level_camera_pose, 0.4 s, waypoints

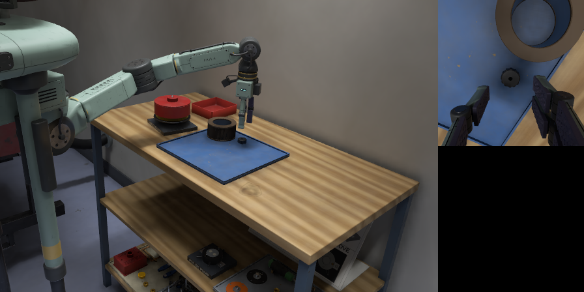R 112 513 1349, 0 100 0, 30 0 95, 52. Base. Camera 607, 2 41 91, 100 -5 0
R528628587500600500530500595052 B500500500

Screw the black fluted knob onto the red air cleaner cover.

R528644587500600500530500595047
